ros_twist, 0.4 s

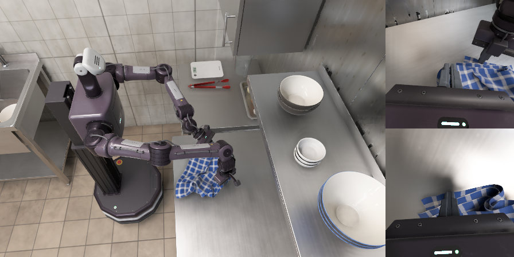R 653 -333 865, 2 -3 -100, -81 -58 0, 0. L 641 -182 944, 71 -49 -51, -57 -82 -1, 2. Camera 463 -913 2172, 3 59 -81, 100 -8 -2

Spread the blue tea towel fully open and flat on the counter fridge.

right_twist: {linear: {x: 0.001, y: -0.001, z: 0.045}, angular: {x: 0.00, y: 0.00, z: 0.01}}
right_gripper: {position: 0.000}
left_twist: {linear: {x: -0.085, y: 0.064, z: 0.078}, angular: {x: -0.12, y: -0.17, z: 0.00}}
left_gripper: {position: 0.000}
